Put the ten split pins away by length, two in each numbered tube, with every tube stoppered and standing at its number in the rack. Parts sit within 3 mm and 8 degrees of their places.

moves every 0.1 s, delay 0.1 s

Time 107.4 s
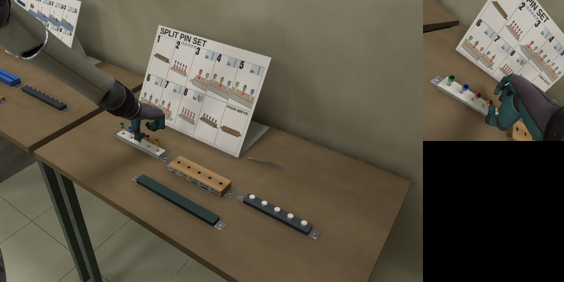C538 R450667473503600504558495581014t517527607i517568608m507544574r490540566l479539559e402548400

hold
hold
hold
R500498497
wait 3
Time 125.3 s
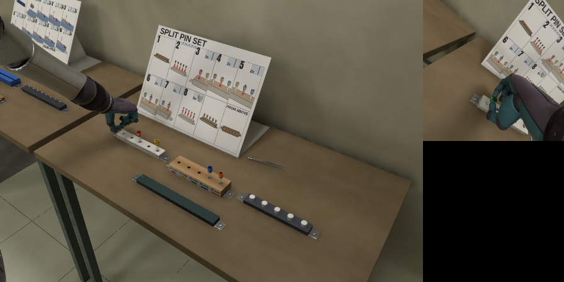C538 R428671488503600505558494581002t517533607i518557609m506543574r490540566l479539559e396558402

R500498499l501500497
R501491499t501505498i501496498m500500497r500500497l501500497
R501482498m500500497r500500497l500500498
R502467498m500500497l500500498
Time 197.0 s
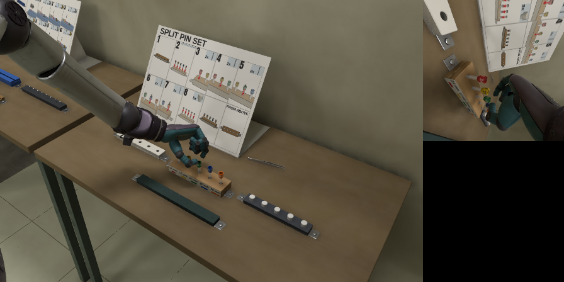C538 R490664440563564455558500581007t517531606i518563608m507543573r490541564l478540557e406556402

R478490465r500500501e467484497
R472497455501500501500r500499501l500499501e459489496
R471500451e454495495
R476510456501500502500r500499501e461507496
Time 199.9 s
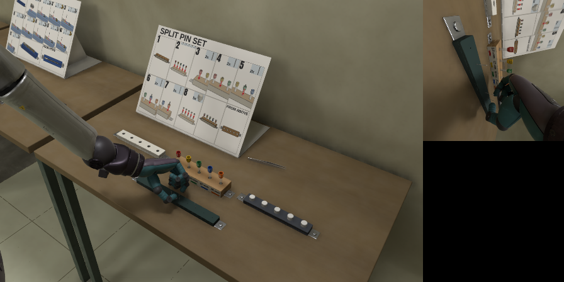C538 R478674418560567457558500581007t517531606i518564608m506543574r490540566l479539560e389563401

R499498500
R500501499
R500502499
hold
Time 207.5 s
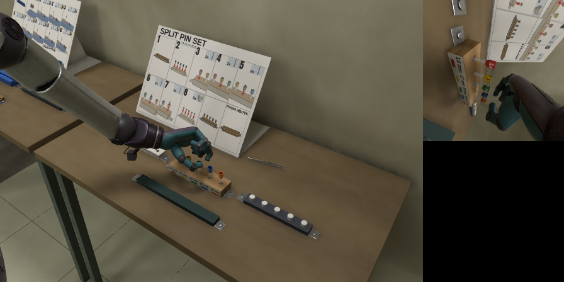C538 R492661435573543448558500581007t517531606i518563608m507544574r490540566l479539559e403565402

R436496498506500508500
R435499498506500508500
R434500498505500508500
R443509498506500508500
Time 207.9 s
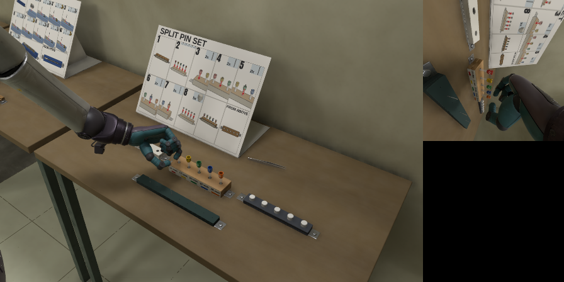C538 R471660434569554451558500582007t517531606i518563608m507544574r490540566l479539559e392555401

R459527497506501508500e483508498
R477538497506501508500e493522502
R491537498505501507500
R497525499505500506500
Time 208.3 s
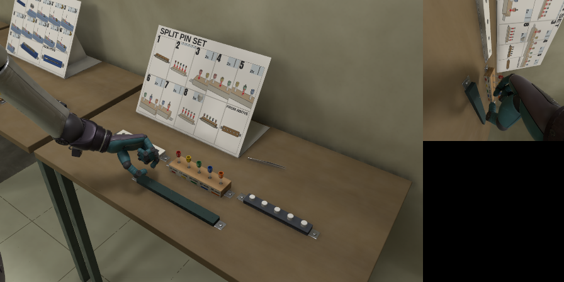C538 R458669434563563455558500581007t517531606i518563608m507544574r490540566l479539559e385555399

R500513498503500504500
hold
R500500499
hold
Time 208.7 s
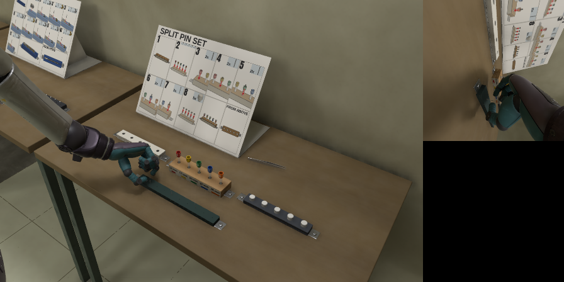C538 R457674434560567457558500581007t517531606i518563608m507544574r490540566l479539559e386559400

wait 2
Rt500505500i500495500
hold
Ri501495500
Ri501495500
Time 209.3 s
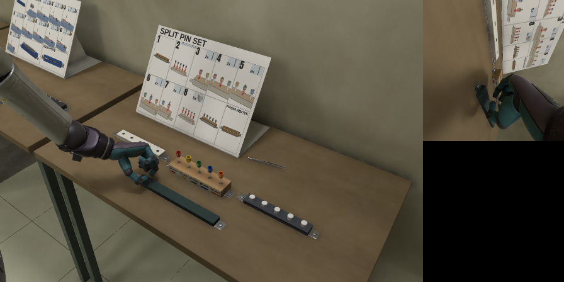C538 R457674434560567457558500581001t517535606i518559608m507544574r490540566l479539559e386559400

Rt500501500i501495500
Rt500501500i500495500
Rt500502500i500496500
Rt500503500
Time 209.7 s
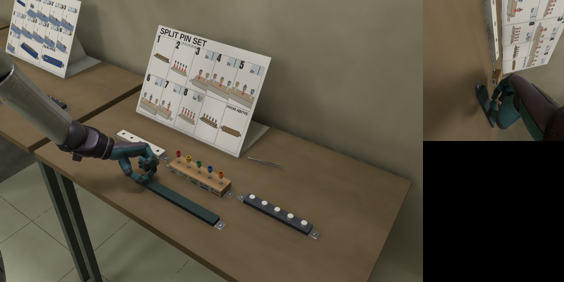C538 R457674434560567457558500581000t517537606i519553608m507544574r490540566l479539559e386559400

Rt500504500
Rt500504500
Rt500500499
Rt501502498i501496498m500500499r500500499l500500499
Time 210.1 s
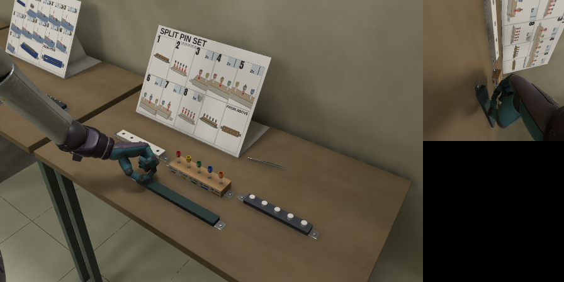C538 R457674434560567457558500581000t517540607i519552608m507544574r490540566l479539559e386559400

Rt501504497i501495497m500500497r500500497l501500497
R499499498499500499500m500500497
R498498498498500497500m500500497r500500497l501501497
R498497499m500500497r500500497l500500497
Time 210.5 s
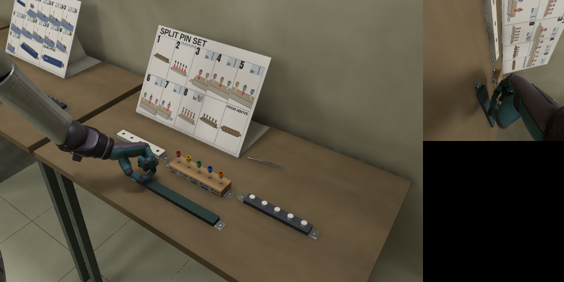C538 R457674434561566456558500581000t518540606i519551608m507544571r490540563l479539557e386559400

R499496499m500500497l500500498
R500494499m500500497r500500497l500501498
R501492498m500500497r500501498
R502486498m500500497
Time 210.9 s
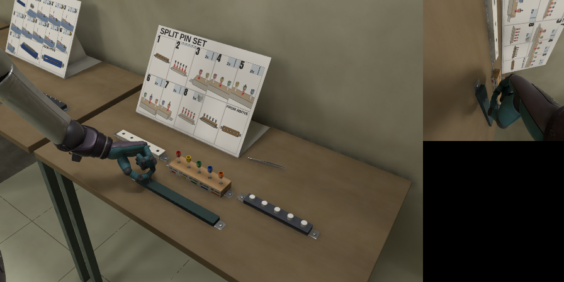C538 R457672434562564455558500581000t518540606i519551608m507544567r491540559l479540553e386558400

R504478498m500501498r499501499l500501499
R512467499r499501499e502473496
R523459499
R539466500r500501499
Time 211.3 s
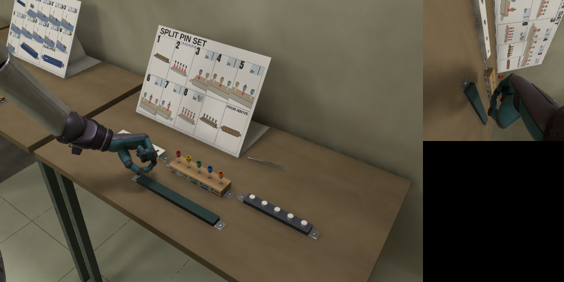C538 R460664434562564456558500581000t518540606i519551608m507545565r490541558l479541553e387551399

R553478500r500501499
R563491500e533503505
R567496500
R565498499
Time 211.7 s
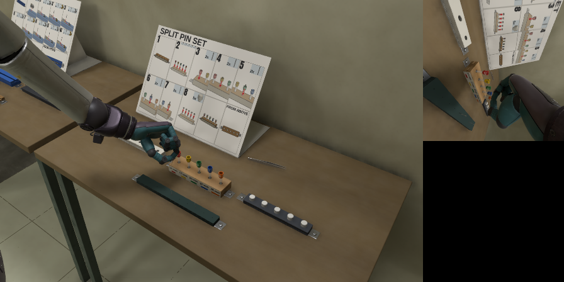C538 R476658435562564455559500581000t518540606i519551608m507545565r490542557l479541552e394548400

R560499499
R547502499
R532506499
R517505499
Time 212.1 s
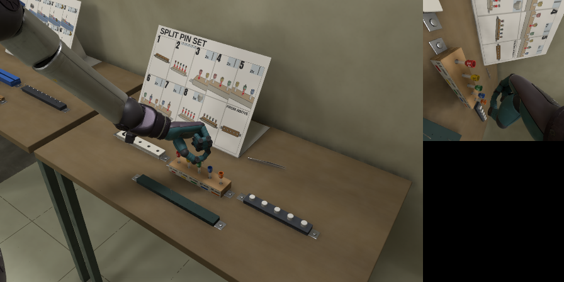C538 R495659435562564455559500581000t518540606i519551608m507545565r490542557l479541552e407551401

hold
hold
Rt500503499
Rt500502499i500498499m500499501r500500501
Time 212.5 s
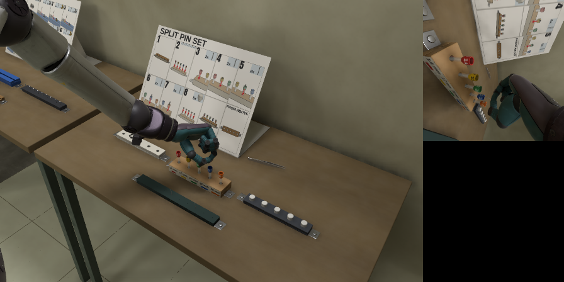C538 R498660435562564455558500581000t518540606i519550607m507545565r490542557l479541552e410553401

Rm500499502r500500502l500499501
R500498499498500497500m500499503l500499502e497505501
R501497498495500493500e494511502
R500497499492500489500
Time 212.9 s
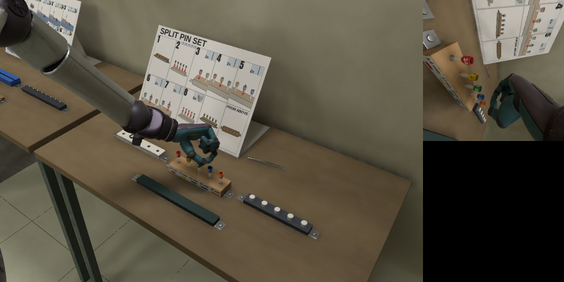C538 R499660435564562454558500581000t518540606i519550607m507543567r490542559l478540554e409555402

R499498499490500487500
R499501499490500486500
R500505498490500486500
R500509498492500489500
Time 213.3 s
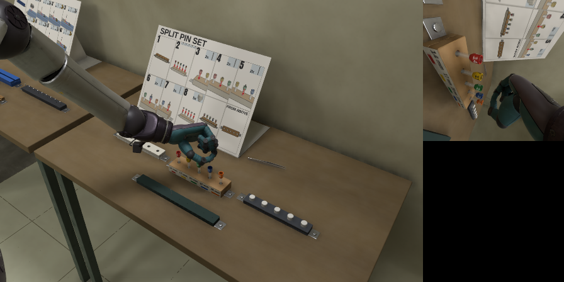C538 R499659435571548449558500581000t518540606i519550607m507543567r490542560l478540554e407560402

R499512498495500493500
R498511499t500501500i500499500
R498508499t500501500i500499500
R499504500t500498500i500502500
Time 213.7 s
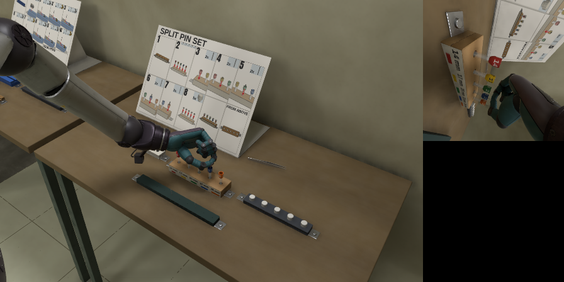C538 R499662435575539446558500581000t518540606i519550608m507543567r490542560l478540554e407568403

R500502499t500494500i499507500
Rt500488500i498514500m500500502r500499503l500500502
Rt500493500i499511500m499500505r500498503l501499503
Ri499506500m499500505r500498503
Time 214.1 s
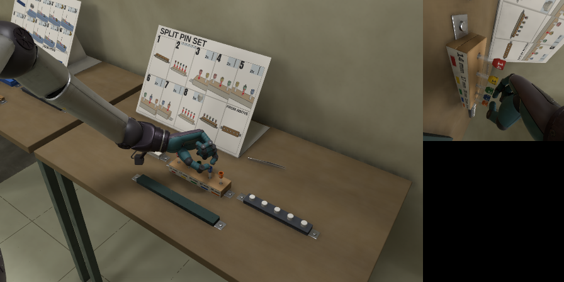C538 R499663435575539446558500581005t518532606i518561608m507543569r490541561l478540555e407569403

Ri500501500m500500504r500499503l501499503
Rm500500502l500500502
Rr500500502
R499498497l500500501
R496493490502500503500r500500501
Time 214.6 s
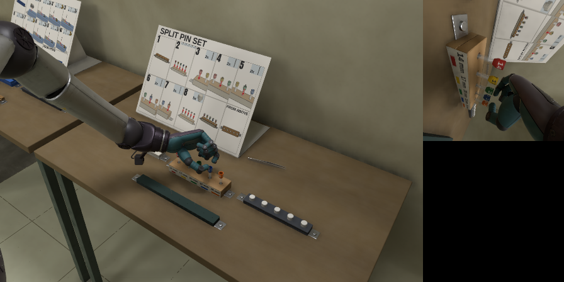C538 R499663435575539446558500581007t518531606i518564608m506543574r490540565l479539559e407569403

R491488480504500505500e484478500
R485487465505500507500e474472499
R479491453506500508500e465473497
R477496445506500508500e463480496
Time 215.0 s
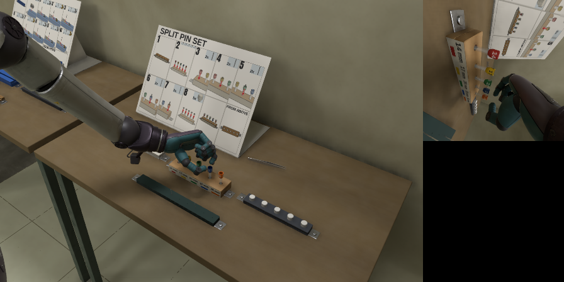C538 R496661428573545448558500581007t518531606i518564608m506543574r490540566l479539560e399561402

R478502446506500509500e463489495
R484517458506501509500
R491531474506501509500
R497535488506501508500
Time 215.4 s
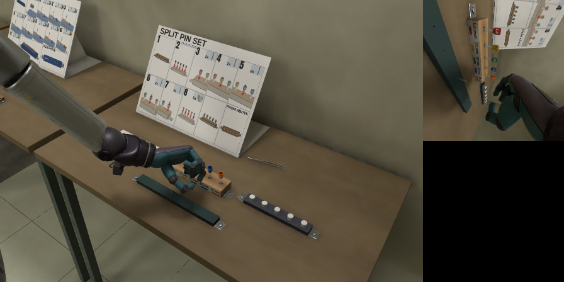C538 R489662413569554452558500582007t518531606i518564608m506543574r490540566l479539560e391559401

R499529495506500508500
R499516498
hold
R500501499
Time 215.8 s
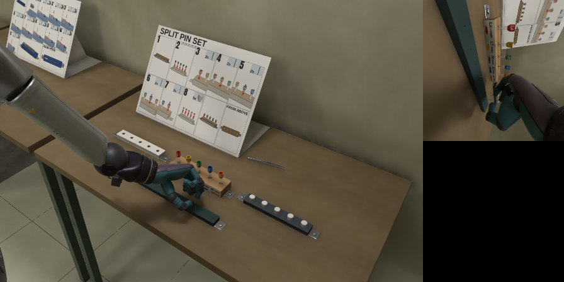C538 R488673411563563455558500581007t518531606i518564608m506543574r490540566l479539560e391566401

hold
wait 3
R501500499501500500500
hold
hold
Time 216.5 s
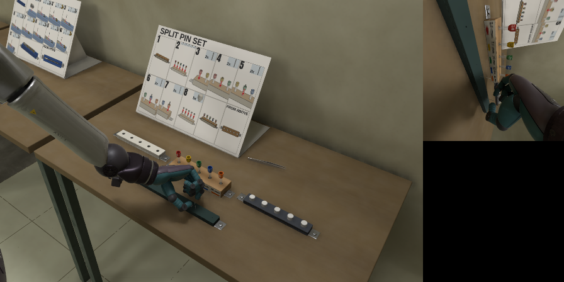C538 R488673411563564455558500581007t518531606i518564608m506543574r490540566l479539560e391566401

hold
hold
R500499499t500505500i500495500
hold
Ri501495500
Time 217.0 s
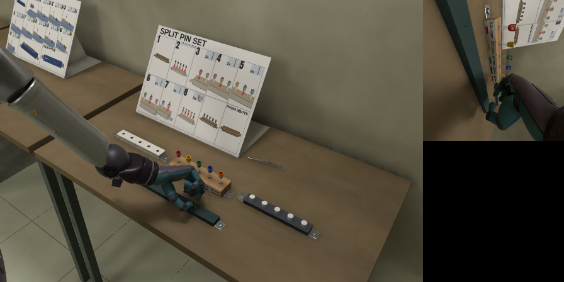C538 R489673411563564456558500581004t518533606i518561608m506543574r490540566l479539560e391566401

Ri501495500
Ri501495500
Rt500496500i500495500
Ri500495500
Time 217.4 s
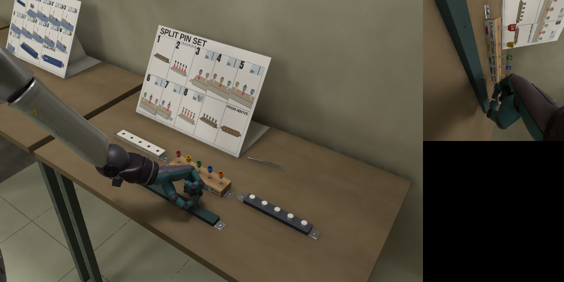C538 R489673411563564456558500581000t518535606i519554608m506543574r490540566l479539560e391566401

Rt500501499i500499499
Rt500504500i500498499
Ri500498500
Rt500504500
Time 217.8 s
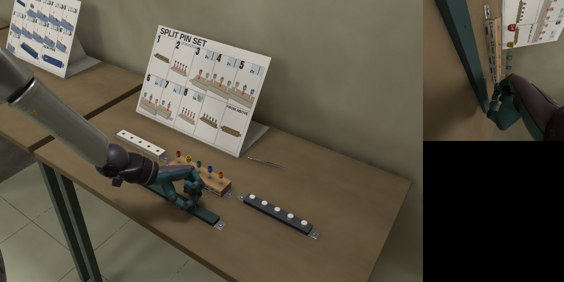C538 R489673411563564456558500581000t518536606i519552608m506543574r490540566l479539560e391566401

Rt500504500i500499500
Rt500504500
Rt500504500
Rt500500499i500498499
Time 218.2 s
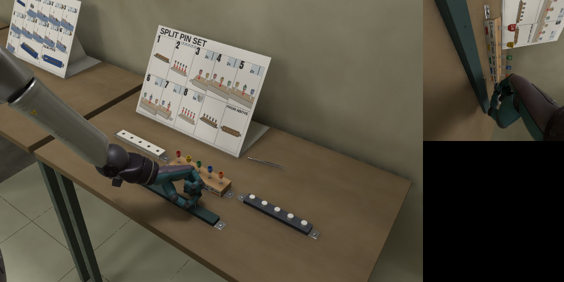C538 R489673411563564456558500581000t518540607i519552608m506543574r490540566l479539560e391566401

Rt500502498i501496498m500500499r500501498l500500498
R501499499m500500497r500500497l501500497
R501499500i501496498m500500497r500500497
R501497500m500500497r500500497l501501497
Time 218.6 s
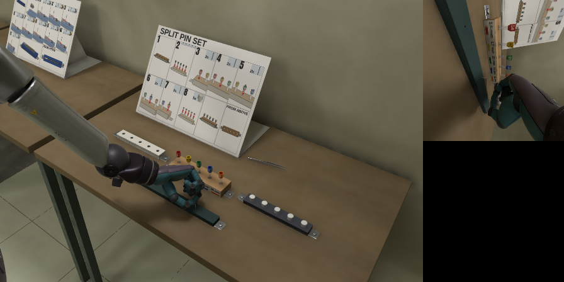C538 R489673411563564456558500581000t517540606i520551608m506543572r490540563l479539557e391566401

R501496500m500500497r500500497
R500495499m500500497l500500498
R500494499m500500497r500501498l500501498e499496500
R500490499m500500497r500501498e496493499
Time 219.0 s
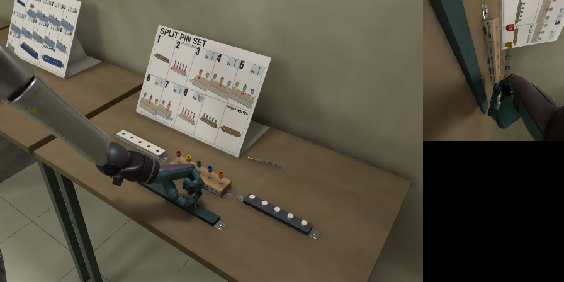C538 R489672411563564456558500581000t517539606i520551608m506543567r490540560l479540554e391565401

R501485500t501504498m500501498e496489499
R503476501m500501498r500501498l500501499e497480498
R506463505e501470498
R513462514e510467498
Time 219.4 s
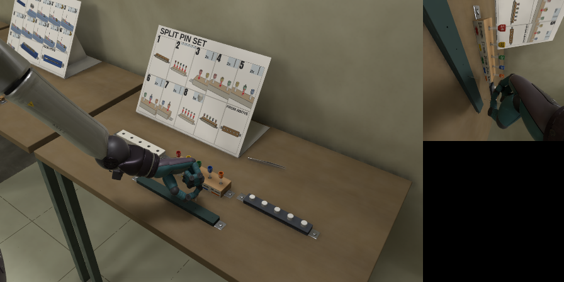C538 R490667412563564456558500582000t518539606i520551608m506544565r490541558l479541553e390562401

R524470526r499501499e527474500
R532484535e540484501
R535492538e546492501
R530498534e544500501
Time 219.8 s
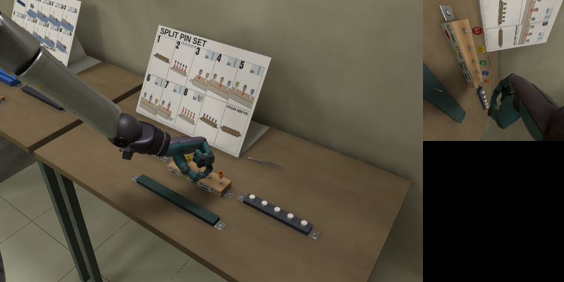C538 R498658423562564456558500581000t518539606i520551608m506544565r490542557l478541552e401553401

R523502525e532504500
R514504515e521506500
R507503506e510505500
Re504502500
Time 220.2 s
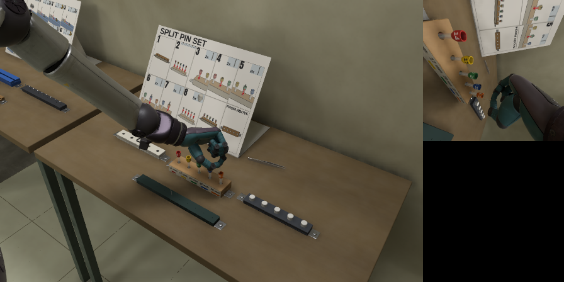C538 R504659430562564455558500581000t518539606i520551608m506544565r490542557l478541552e409554401

hold
hold
hold
R501500500
R502502501
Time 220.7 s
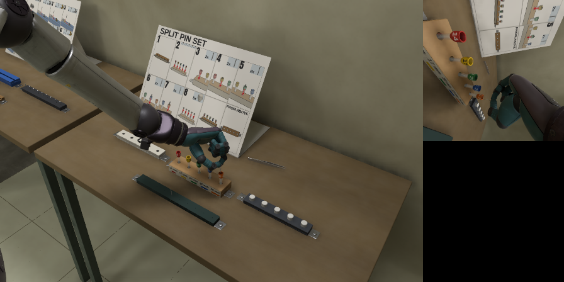C538 R505659430563564456558500581000t518539606i520551608m506544565r490542557l478541552e410554401

R502505501
R502508500
R500509499
R500508499t500503499i500499499m500500502r500500502l501499501e500509501
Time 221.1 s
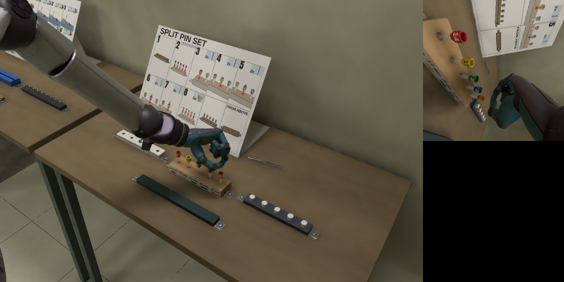C538 R505660431562564456558500581000t518539606i520551608m506544565r490542557l478541552e411555402

R499506499t500501500i500501500m500499505l500500503e499508501
R500504499t500493500i499508500m500500506r501497504l500498505e501507501
Rt500490501i498512500m500501504r500497504e500503500
R500501498t500492500m500500505r500498504l500500502
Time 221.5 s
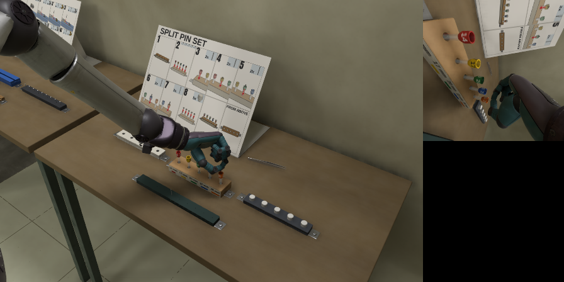C538 R505663431563564456558500581000t518539606i519553608m506544569r490541560l478541555e411558402

Ri499505500l500500502
Rt500499500r500500502
Rl501499502
Rr500501502
R494496497
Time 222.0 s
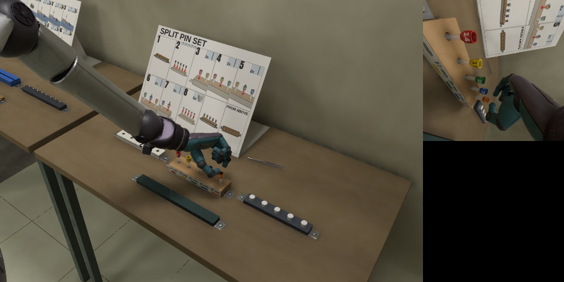C538 R505664431563564456558500581007t517531606i518563608m506544574r490539565l478539559e411559402

R482490495
R466487491
R449489486e459482498
R439494483e452484496
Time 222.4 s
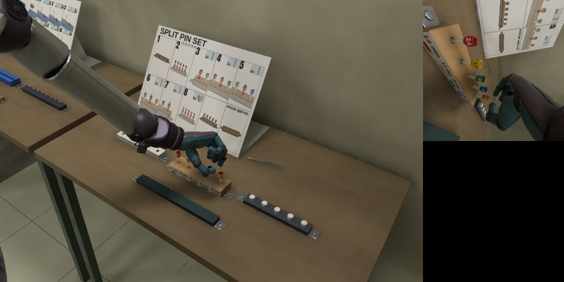C538 R501661429563564456558500581007t517531606i518563608m506544574r490540566l479539560e407556402

R434498482e451486494
R441509484e460498495
R454525487e472514498
R470536491e484526501
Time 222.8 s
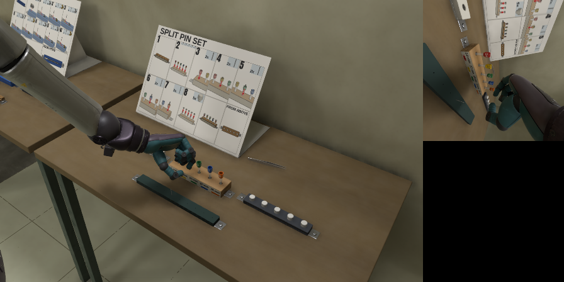C538 R478661424563564456558499582008t517531606i518563608m506544574r490540566l479539560e388553400

R485537495e495530503
R494527498e502523503
R498515499e503514502
Re502506501
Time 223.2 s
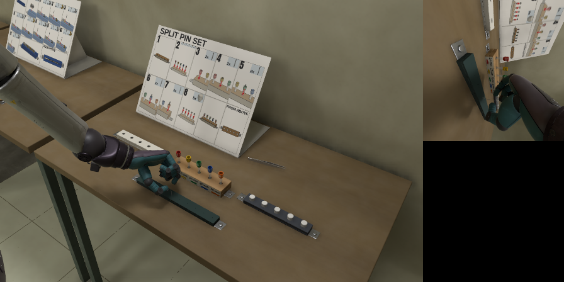C538 R473672422563564456558500581008t517531606i518563608m506544574r490540566l479539560e387560400

hold
hold
hold
R501498499
hold
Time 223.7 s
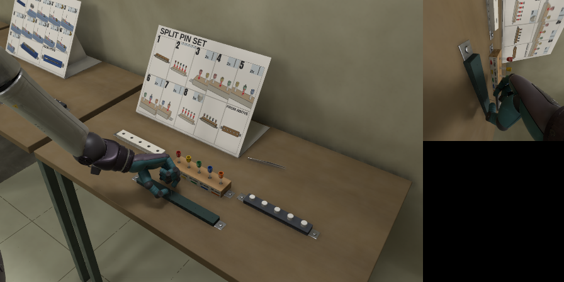C538 R473674422563564456558500581008t517531606i518563608m506544574r490540566l479539560e387561400

R501498499
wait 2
R500497500
R501496500
hold
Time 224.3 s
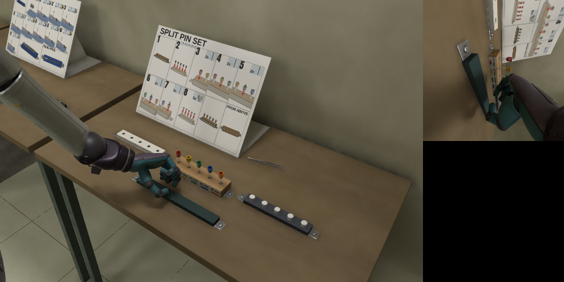C538 R473673422563564456558500581008t517531606i518563608m506544574r490540566l479539560e388560400

hold
R500500498
R500501498
hold
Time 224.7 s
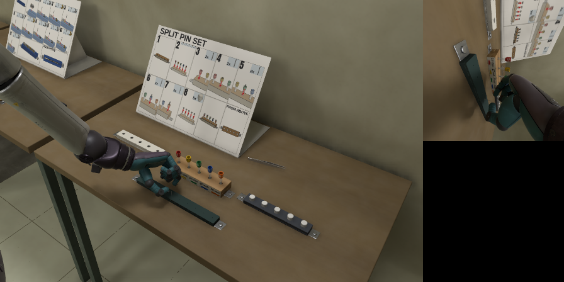C538 R473673423563564456558500581008t517531606i518563608m506544574r490540566l479539560e388560401

hold
hold
R499498499
R499497499
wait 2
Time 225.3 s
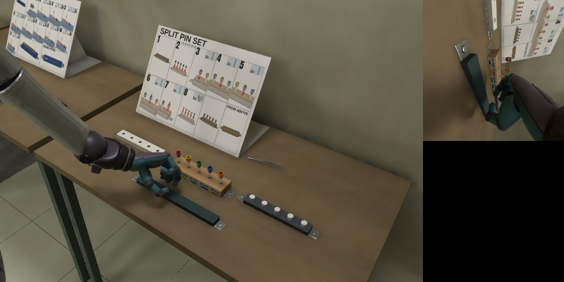C538 R473673423563564456558500581008t517531606i518563608m506544574r490540566l479539560e388560401

R500501499
hold
R500502498
hold
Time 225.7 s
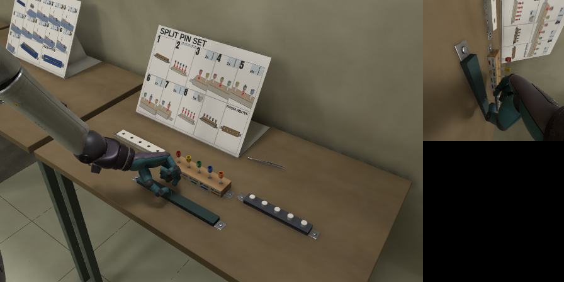C538 R473673423563564456558500581008t517531606i518563608m506544574r490540566l479539560e388560401

hold
R499499499
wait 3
R500497499
R500496499
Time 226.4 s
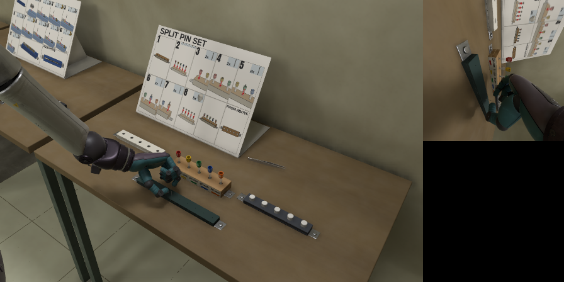C538 R473673422563564456558500581008t517531606i518563608m506544574r490540566l479539560e388561401

hold
R500499499
R500501499
R500502499
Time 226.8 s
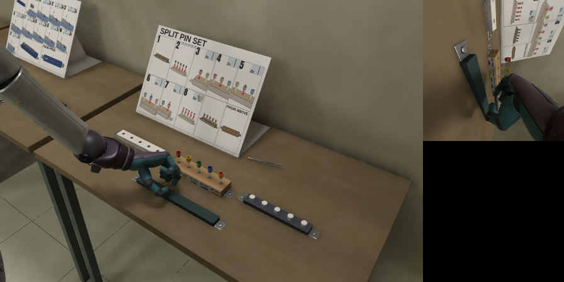C538 R473672423563564456558500581008t517531606i518563608m506544574r490540566l479539560e388560400

R500502498
hold
hold
R500499499
